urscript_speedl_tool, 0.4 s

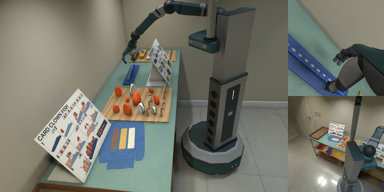R -188 684 1724, 19 98 7, -98 18 13, 62, tips 15 9 125, 24 86 125, 6 85 125. Base. Camera 1637, -5 52 85, 100 9 0

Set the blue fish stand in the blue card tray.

speedl(in_tool([0.007, 0.013, 0.078, 0.00, 0.00, 0.00]), a=5)
rq_move(92)
set_thumb([0.000, 0.000, 0.000])
set_index([0.000, 0.000, 0.000])
set_middle([0.000, 0.000, 0.000])
set_base([0.000, 0.000, 0.000])
